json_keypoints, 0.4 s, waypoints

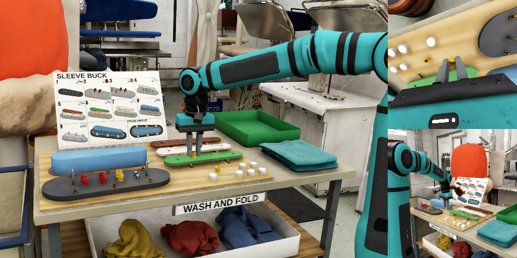R 619 -11 88, 0 -1 -100, 56 83 0, 17. Base. Camera -36 863 490, 58 -76 -29, -79 -61 4
{"arm": {"points": [618.9, -9.8, 207.5, 608.8, -26.0, 87.6, 629.5, 4.8, 87.5]}, "base": [0.0, 0.0, 0.000]}

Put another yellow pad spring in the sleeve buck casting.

{"arm": {"points": [694.7, 142.7, 217.9, 684.6, 132.4, 97.9, 705.2, 153.1, 98.0]}}
